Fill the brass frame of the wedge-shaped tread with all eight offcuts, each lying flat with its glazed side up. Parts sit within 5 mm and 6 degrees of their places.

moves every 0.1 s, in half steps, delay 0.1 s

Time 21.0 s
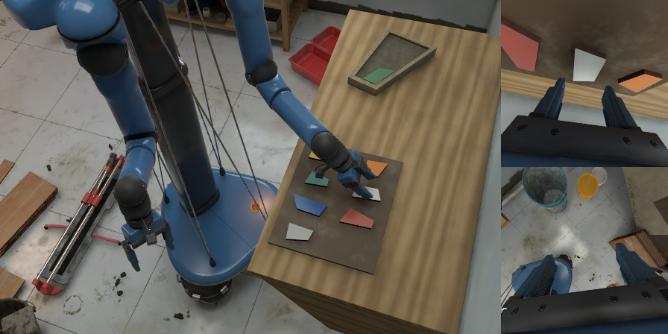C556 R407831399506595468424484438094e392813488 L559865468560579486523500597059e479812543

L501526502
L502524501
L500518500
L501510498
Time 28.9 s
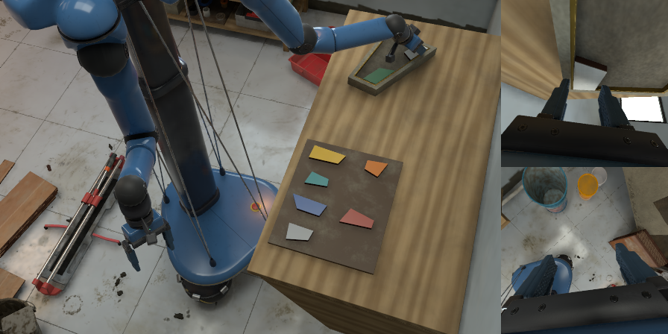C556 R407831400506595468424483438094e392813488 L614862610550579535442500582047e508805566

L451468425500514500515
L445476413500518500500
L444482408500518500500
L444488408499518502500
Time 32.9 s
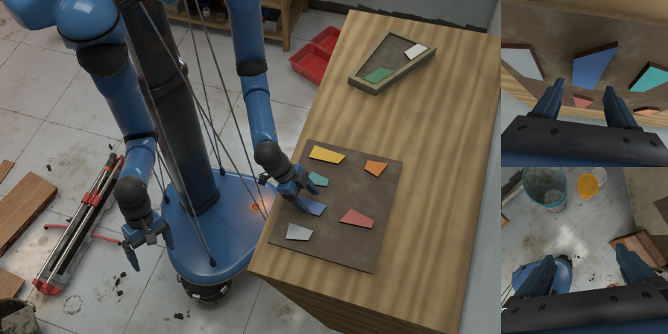C556 R407831399506595468424484438094e392813488 L514869458552582477541500591062e471814550

L500518500
L500510500
L500504500
hold
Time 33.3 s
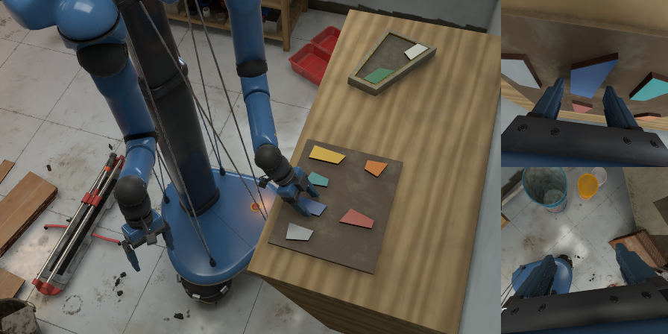C556 R407831399506595468424484438094e392813488 L514872458552582477541500591062e472814550

hold
L499500502499500502460
L500500500499500502460
L500500500500500500460
L500500500500500500460
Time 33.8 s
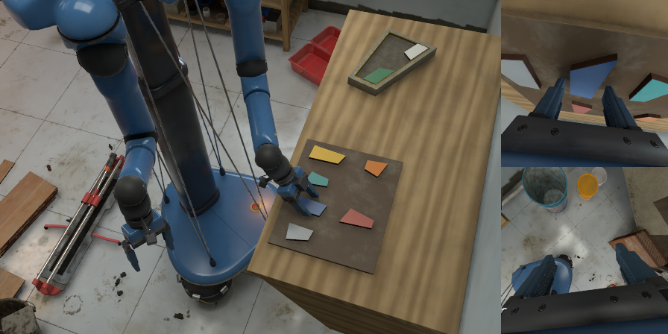C556 R407831399506595468424484438094e392813488 L514872458552582477541501591053e471814550

L500500500500500500490
L500500500500500500490
L500496500500500500490
L499490502
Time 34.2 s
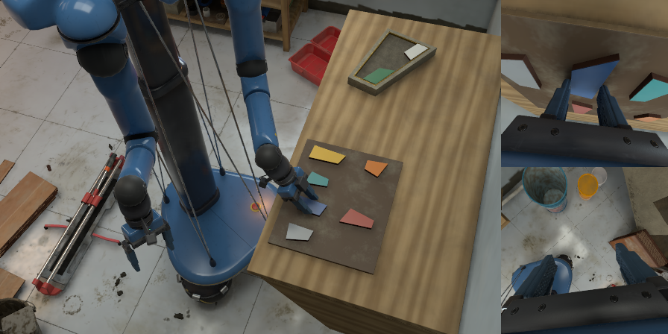C556 R407831399506595468424484438094e392813488 L514872458552582477541500591043e471814550

L499478502
L498466499
L498464499
L498474499
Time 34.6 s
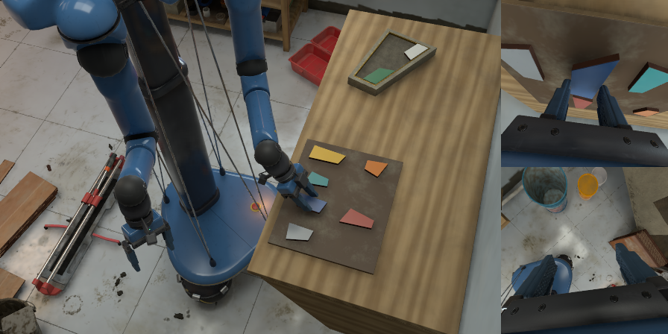C556 R407831399506595468424484438094e392813488 L514867458552582476541501591043e471814551

L500486500
hold
hold
hold
L511490514500498500500
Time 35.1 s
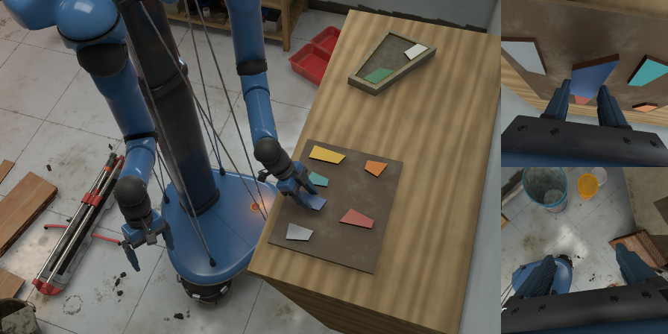C556 R407831399506595468424484438094e392813488 L514864458552582476541501591043e471814551

L525480528500494500500
L543476550500488500500
L559478568501484498500
L567484576501482498500
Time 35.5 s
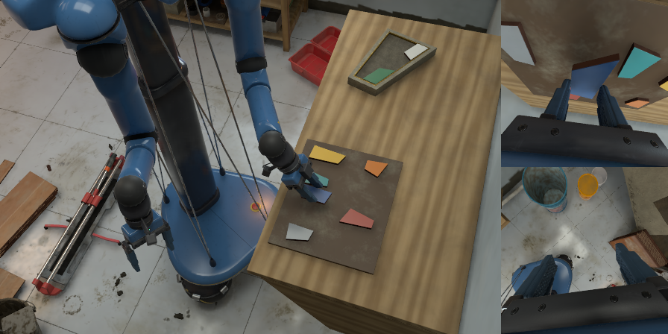C556 R407831399506595468424484438094e392813488 L521860466553582480535501594043e470814557

L569486577500482500500
L568488579500480500500
L568488581501480498500
L567488583501480498500
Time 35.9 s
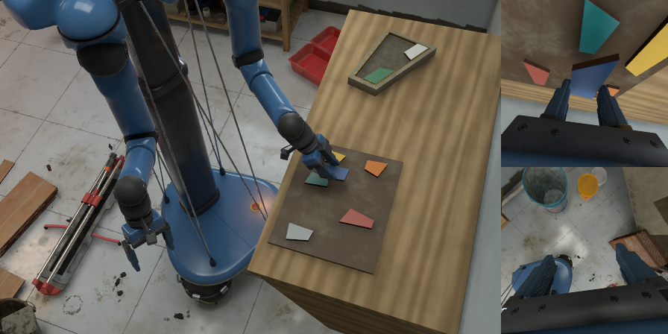C556 R407831400506595468424484438094e392813488 L536857484555583487521501598043e467813563

L564490586501480498500
L562492585501480498500
L562494585501480498500
L562494587501480498500
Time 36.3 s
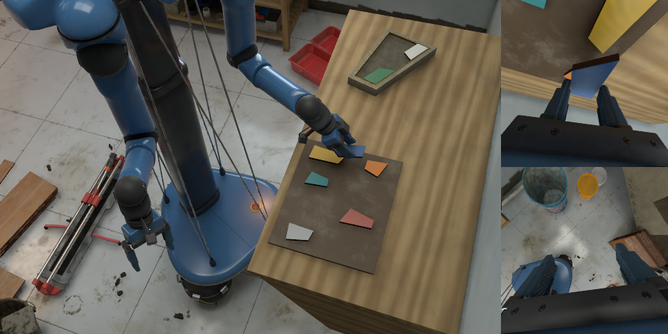C556 R407831400506595468424484438094e392813488 L550855502556582495507501600043e463813564

L557494588502480501500
L557496590502478499500
L556500592501478498500
L556500594501480498500
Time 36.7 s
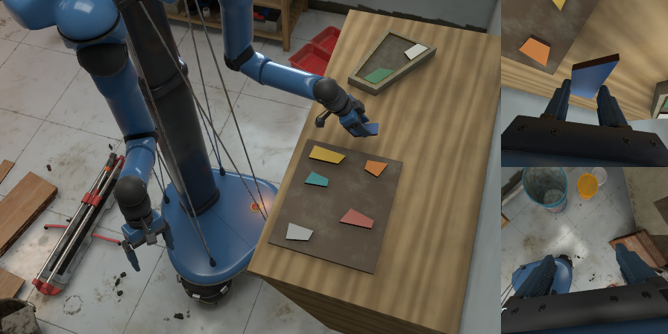C556 R407831399506595468424484438094e392813488 L563855522557582504491501600043e462813561

L556498594502480501500
L554500593502480501500
L550500592501478498500
L548502591501478498500
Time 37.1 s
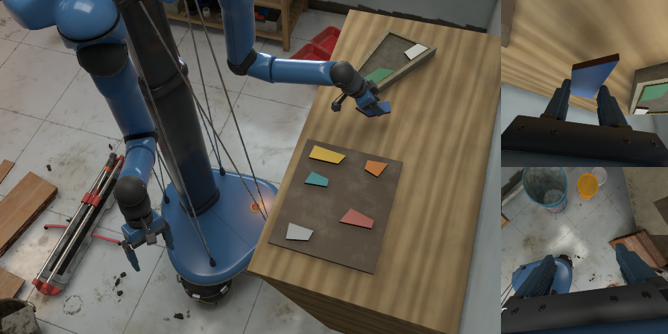C556 R407831400506595468424484438094e392813488 L573855540555583512479500598043e465813557

L547502593502480501500
L547502595502480501500
L544502597501480498500
L542504598501480498500
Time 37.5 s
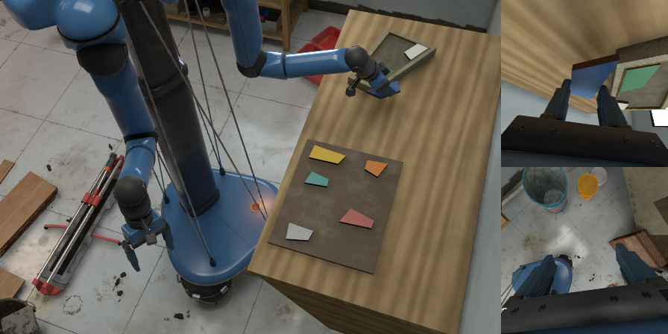C556 R407831399506595468424484438094e392813488 L585856563553582521462500592043e475814555

L539506599502478501500
L537510599502478501500
L534512598500480500500
L528514588500484500500
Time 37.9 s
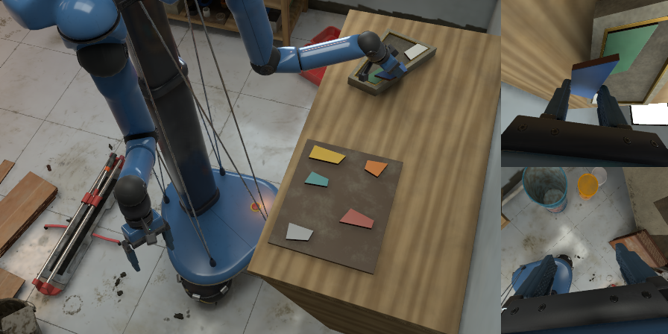C556 R407831399506595468424484438094e392813488 L593858585548582530448500585043e486812558

L522516573501486498500
L516518551501490498500
L510518528500494500500
L505510510
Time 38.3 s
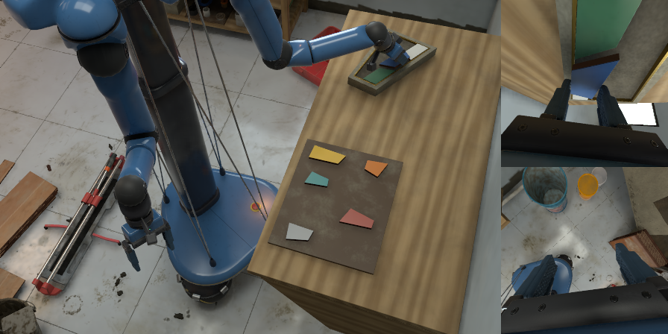C556 R407831400506595468424484438094e392813488 L597861598546582533441501581043e492811560

hold
hold
hold
L499502498502500501500
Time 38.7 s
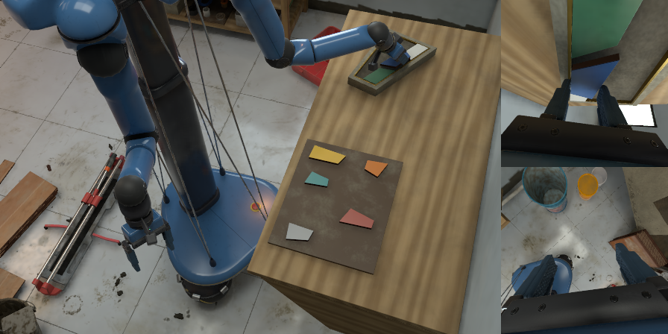C556 R407831399506595468424484438094e392813488 L598863600546582534440500580043e493811561

L499502498502500499500
L501502498
hold
L500504500
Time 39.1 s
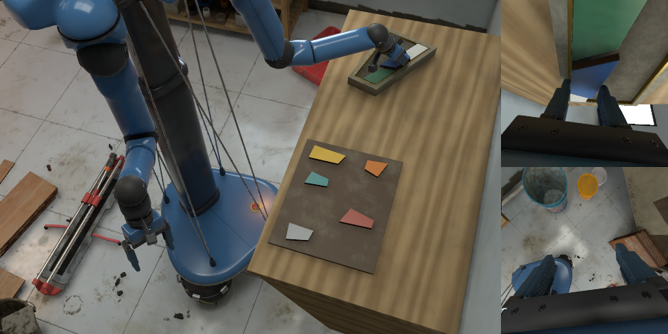C556 R407831400506595468424484438094e392813488 L598863599546582535440500580043e493811561

L500510500
L500510500
L498506499
hold
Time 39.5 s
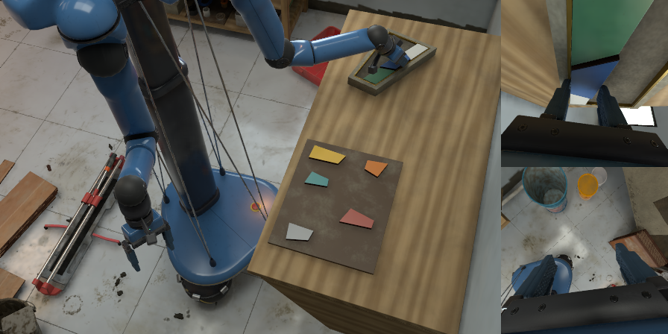C556 R407831400506595468424484438094e392813488 L598865599546582535440500580043e493811561

hold
hold
L502500499
L505500497
hold
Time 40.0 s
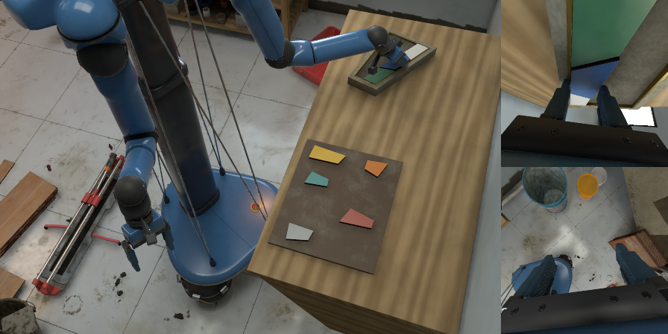C556 R407831400506595468424484438094e392813488 L598866599546582535440500580043e493811561

L500502500500500500514
L498502499500500500507
hold
hold
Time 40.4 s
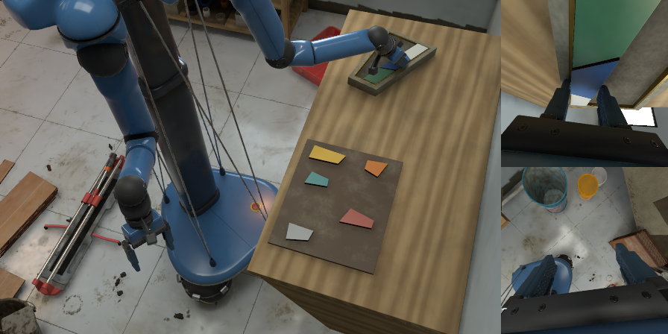C556 R407831399506595468424484438094e392813488 L598866599546582535440500580043e493811561

hold
hold
L499496498
L494484492499502502500
L487470480497506503500
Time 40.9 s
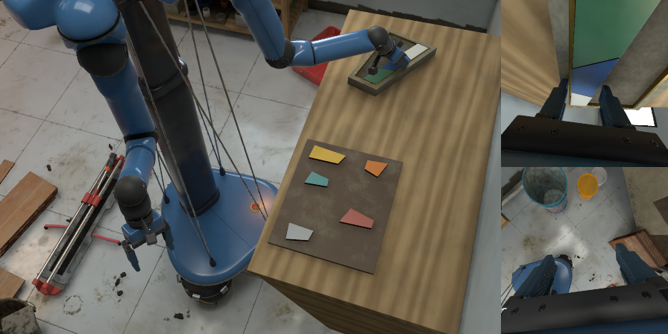C556 R407831400506595468424484438094e392813488 L598865598546582535440500580050e493811560

L470464454494512505500
L454466430492518506507
L443472416489524509500
L441480411488524511500
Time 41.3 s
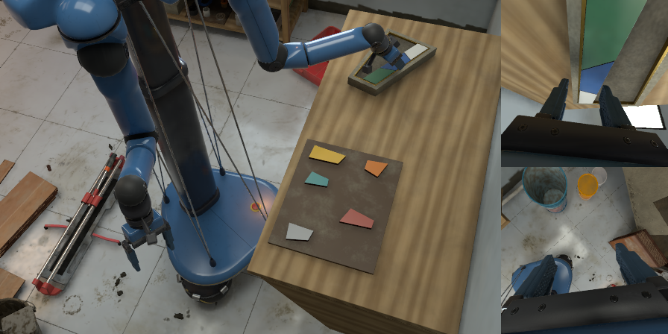C556 R407831400506595468424483438094e392813488 L590858587546585526449502586050e483813557

L441486411490524512500
L441490411492526512500
L443494412492526512500
L443498410492524512500
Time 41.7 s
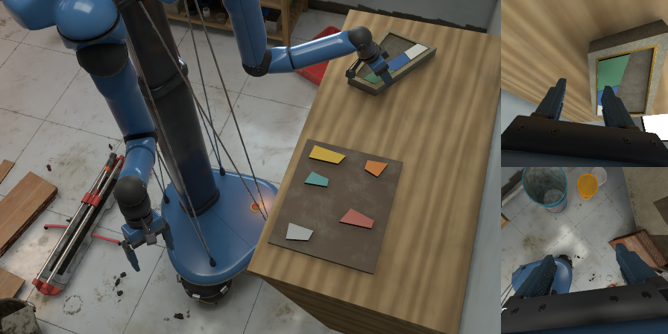C556 R407831399506595468424484438094e392813488 L579855570543590513464504593057e475814556

L441500410494524513500
L441502410494524515500
L442502408495524515500
L440502407496524513500
